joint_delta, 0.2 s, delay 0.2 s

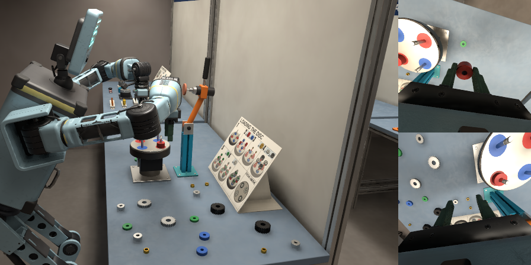R joints 131 21 -85 88 -79 100 -111, 517 -71 241, 0 0 -100, 0 100 0, 53. L joints 141 54 -93 113 -72 99 -119, 445 253 252, 0 0 -100, 0 100 0, 35. Torso joints 389. Base. Camera 247 -1392 719, 27 91 -32, 96 -27 6

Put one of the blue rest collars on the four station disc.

R477614483540475489420499 L494467505509505487541466 T501 B500500500
